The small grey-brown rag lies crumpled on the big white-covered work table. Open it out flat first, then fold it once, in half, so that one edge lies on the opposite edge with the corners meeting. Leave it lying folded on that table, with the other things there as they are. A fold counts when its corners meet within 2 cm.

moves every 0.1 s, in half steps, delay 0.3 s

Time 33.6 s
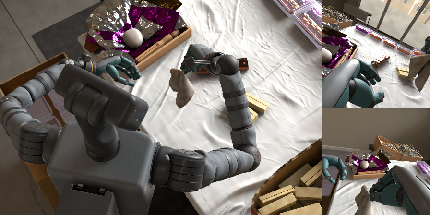C557 R500832500456590505487487598000t515540626i523552626m504550626r487547622l472549609e539829419 L457858510576550459452500412022t515472624i521435625m504434625r488434622l472432609e371818457

hold
hold
hold
hold
hold
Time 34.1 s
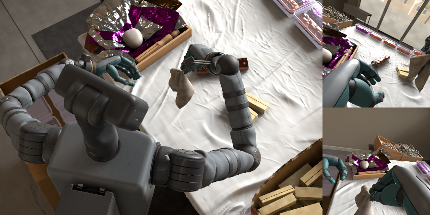C557 R500832500456590505487487598000t515540626i523552626m504550626r487547622l472549609e539829419 L457858510576550459452500412022t515472624i521435625m504434625r488434622l472432609e371818457

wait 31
L509500496498502497500
L521500496495502489500
L538502496491504482500
L554504495485508477500
L563504494480510470500
L564504492482508469500e596544504
L561506484487506477500e580536495
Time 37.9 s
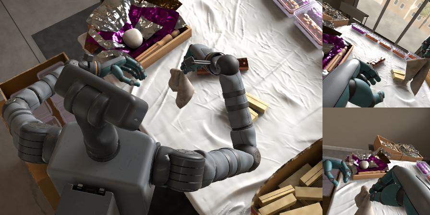C557 R500832500456590505487487598000t515540626i523552626m504550626r487547622l472549609e539829419 L463858510579539454450500414022t515472624i521435625m504434625r488434622l472432609e376822458

L554508477493502490500
L537504480
L522502486500500500500
L511500491
hold
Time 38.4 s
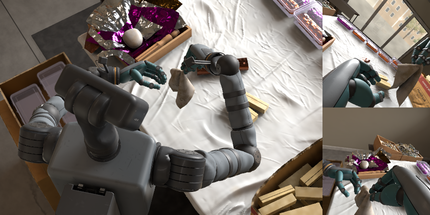C557 R501832500456590505487487598000t515540626i523552626m504550626r487547622l472549609e539829419 L479859506582517445445500417022t515472624i521435625m504434625r488434622l472432609e395831459

hold
hold
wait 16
L507500493
L516500487
L527502480
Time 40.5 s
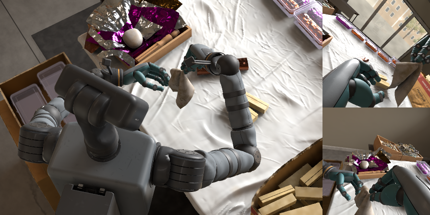C557 R501832500456590505487487598000t515540626i523552626m504550626r487547622l472549609e539829419 L481860505582517445445500417022t515472624i521435625m504434625r488434622l472432609e396832458

L533502474
L528502477
L519502485
L509500492
hold
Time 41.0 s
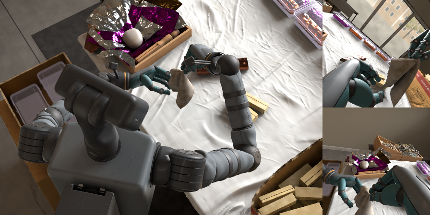C557 R501832500456590505487487598000t515540626i523552626m504550626r487547622l472549609e539829419 L487860501582517445444500417022t515472624i521435625m504434625r488434622l472432609e398834456

L501500497
L501500497
hold
hold
Lt500498500i500503500m500503500r500504500l500503500
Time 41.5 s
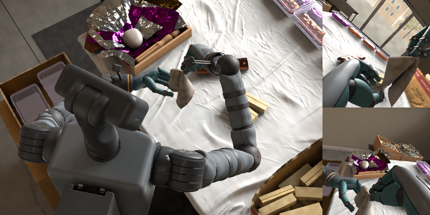C557 R501832500456590505487487598000t515540626i523552626m504550626r487547622l472549609e539829419 L489861500582517445445500417022t515472624i521435625m504434625r488434622l472432609e399835456

Lt500496500i500505500m500505500r500505500l500505500
Li500505500m500505500r500505500l500505500
Lt500496500i500505500m500505500r500505500l500505500
Lt500497500i500505500m500505500r500505500l500505500
Lt500497500i500505500m500505500r500506500l500505500
Lt500496500i500506500m500505500r500506500l500505500
Lt500496500i500506500m500505500r500505500l500505500
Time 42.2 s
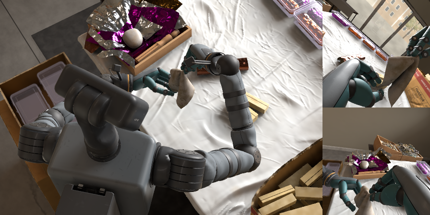C557 R501832500456590505487487598000t515540626i523552626m504550626r487547622l472549609e539829419 L489861500582517445445500417012t515467624i521441625m504440625r488441622l472438609e399835456

Lt500496501m500505500l500504500
Lt500496500i500505499m500505500r500504500l501505500
Lt500495500i500505499m500506500r500504500l501505500
Lt500493499
Li499503499m500502499
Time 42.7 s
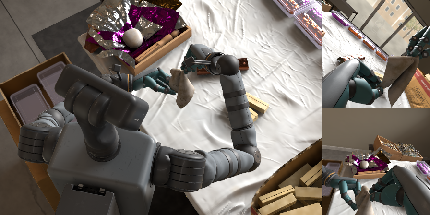C557 R501832500456590505487487598000t515540626i523552626m504550626r487547622l472549609e539829419 L489861500582517445445500417000t515462625i521448626m504448626r487449622l472446609e399835456

Lt500491497i499505498m500503498
Lt501487495i499508497m500504497
hold
hold
Lm501503499
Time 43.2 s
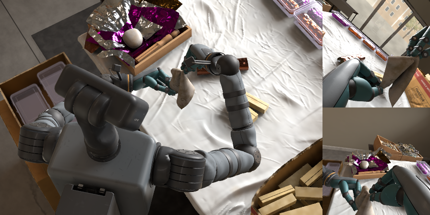C557 R501832500456590505487487598000t515540626i523552626m504550626r487547622l472549609e539829419 L489861500582517445445500417000t515462626i521450625m504452626r487453622l473451609e399835456

hold
hold
Lt501486496
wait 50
R502504496 L497492499505502504500
R507510496499498503500 L493484500512504511500
R513518494497498507500 L489472505522508519500
R517524493494498509500 L486462507531512525500
R520528494493498512500 L483456507534514530500e465438542
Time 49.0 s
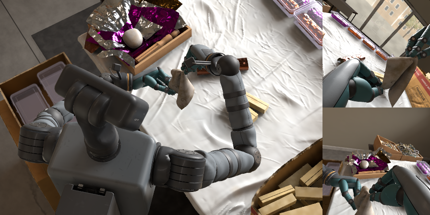C557 R501833500456590505486487598000t515540626i523552626m504550626r487547622l472549609e539829419 L489860500581520445444501417000t515462625i521451625m504453626r487453622l473451609e398834456

R520528494495498511500 L483456507535516532500e468430542
R517528493495498511500 L487456506538516532500
R513530494493496512500 L492456503538516532500
R507528496495496511500 L497456499535514532500
R503526498495498511500 L503458498535514532500
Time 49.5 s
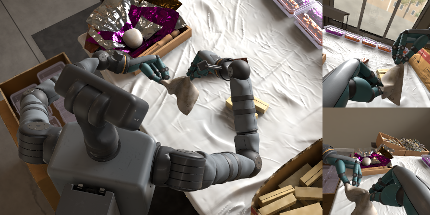C557 R505840498448585500485491598000t515540626i523552626m504550626r487547622l472549609e540830415 L484851503564557448433508427000t515462625i521450625m504453626r487453622l473451609e389821465

R497526499493498512500 L508460495537516531500
R494526502493498512500 L514462493537516531500
R489526502494498509500 L518462491536516534500
R486526504494498509500 L521464491536514534500
R484524505495496511500 L521466491535514532500
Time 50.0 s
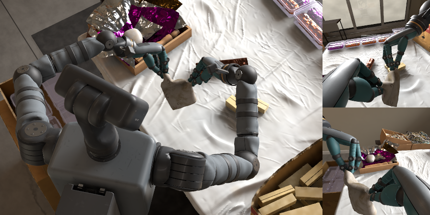C557 R506847498439579493483496598000t515540626i523552626m504550626r487547622l472549609e538832415 L483841503535587467420509441000t515462625i521450625m504453626r487453622l473451609e388803473

R483522504495498511500 L519468490533514529500
R487516502497498507500 L515476490525510520500
R493510500498498504500 L510486493516506513500
R497504499 L505494497
L501498497e504492502
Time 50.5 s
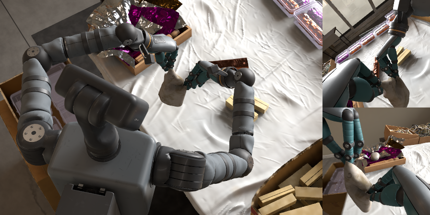C557 R502854500432572487481499598000t515540626i523552626m504550626r487547622l472549609e534834418 L487832503505600495411502454000t515462625i521450625m504453626r487453622l473451609e398788478

hold
hold
hold
hold
hold
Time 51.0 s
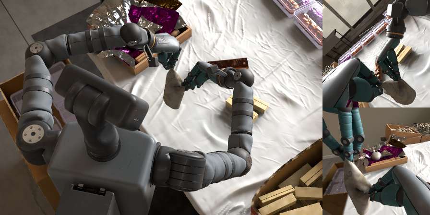C557 R501855500431571486480500598000t515540626i523552626m504550626r487547622l472549609e533834418 L488831503500600500411500455000t515462625i521450625m504453626r487453622l473451609e401784479

L499500496
hold
hold
hold
hold
hold
L501500497
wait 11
Rt501513496i498492497
Rt501506498i498498499m500502499r499506500l499505500
Rt501495499i499508500m500511500r500513500l499511501
Rt501490498i499514500m500514499r500515501l500517500
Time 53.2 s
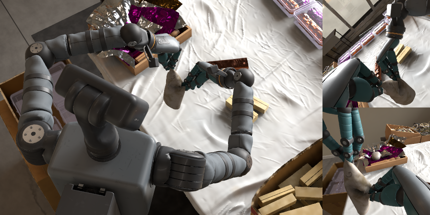C557 R501855500431571486480500598000t515540626i523552626m504550626r487547622l472549609e533834418 L488831502501600500411500455000t515462625i521450625m504453626r487453622l473451609e401784479

Rt501488498i500515500m500512499r501509499l501512500
Rt500492499i500509499r500507499l501507499
Ri500502499m500502500l501503499
hold
Rl500501500
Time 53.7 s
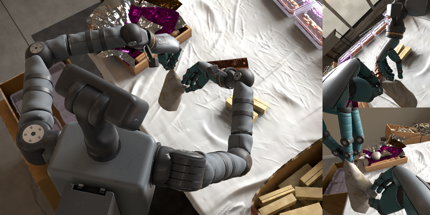C557 R501855500431571486480500598020t515530624i521565626m504564625r488562621l472566610e533834418 L488831502501600500411500455000t515462625i521450625m504453626r487453622l473451609e401784479

hold
R502498499
R508494497
R518488498
R532480498
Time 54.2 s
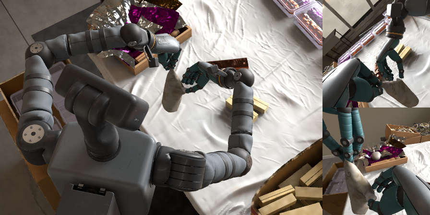C557 R501855500431571486480500598023t515528624i521565625m504565625r487566621l472568609e533834418 L488831502501600500411500455000t515462625i521450625m504453626r487453622l473451609e401784479

R542476499
R546474496
R541474497
R529480497
R518490498
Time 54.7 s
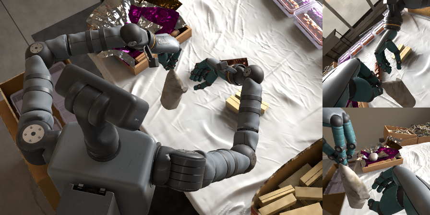C557 R509850500431571486480500598023t515528624i521565625m504565625r487566621l472568609e536831419 L488831502501600500411500455000t515462625i521450625m504453626r487453622l473451609e401784479

R506494498
hold
hold
hold
hold
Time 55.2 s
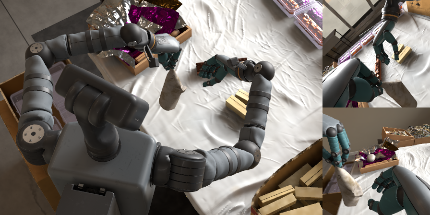C557 R515847500431571486480500598023t515528624i521565625m504565625r487566621l472568609e539828421 L488831502501600500411500455000t515462625i521450625m504453626r487453622l473451609e401784479

R501500497
hold
hold
hold
hold
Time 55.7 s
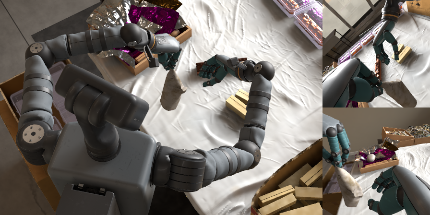C557 R515847500431571486480500598023t515528624i521565625m504565625r487566621l472568609e539828421 L488831502501600500411500455000t515462625i521450625m504453626r487453622l473451609e401784479

hold
hold
hold
hold
hold
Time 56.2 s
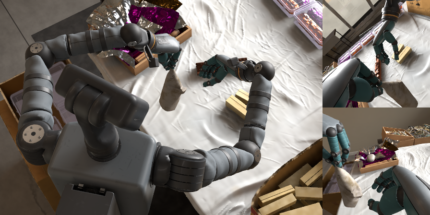C557 R515847500431571486480500598023t515528624i521565625m504565625r487566621l472568609e539828421 L488831502501600500411500455000t515462625i521450625m504453626r487453622l473451609e401784479

hold
hold
hold
hold
hold
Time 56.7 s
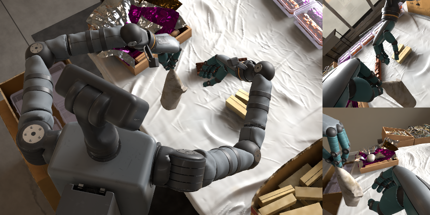C557 R515847500431571486480500598023t515528624i521565625m504565625r487566621l472568609e539828421 L488831502501600500411500455000t515462625i521450625m504453626r487453622l473451609e401784479

hold
hold
hold
hold
hold
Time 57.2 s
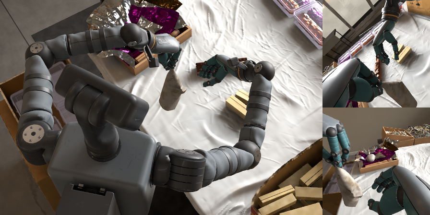C557 R515847500431571486480500598023t515528624i521565625m504565625r487566621l472568609e539828421 L488831502501600500411500455000t515462625i521450625m504453626r487453622l473451609e401784479

hold
hold
hold
hold
hold
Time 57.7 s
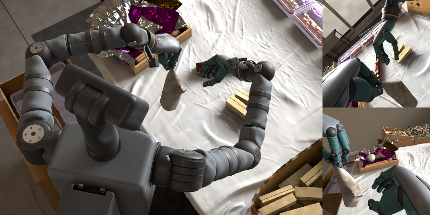C557 R515847500431571486480500598023t515528624i521565625m504565625r487566621l472568609e539828421 L488831502501600500411500455000t515462625i521450625m504453626r487453622l473451609e401784479

hold
hold
hold
hold
hold
